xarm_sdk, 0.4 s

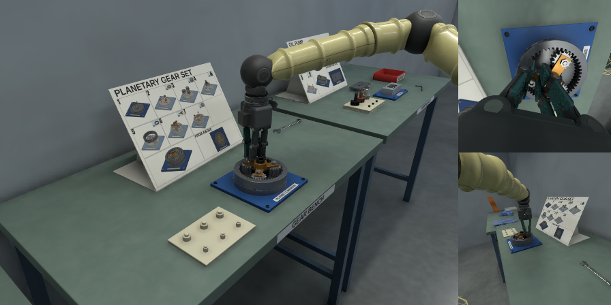R 768 -138 83, -1 -1 -100, -91 41 0, 13. Base. Camera 292 634 530, 53 -72 -44, -81 -59 0
arm.set_servo_cartesian([767.9, -138.1, 82.7, 179.8, -0.4, -114.3])
arm.set_gripper_position(101)
base.move(0.0, 0.0, 0.0)

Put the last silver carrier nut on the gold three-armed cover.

arm.set_servo_cartesian([768.6, -137.3, 87.3, 179.8, -0.4, -115.8])
arm.set_gripper_position(0)
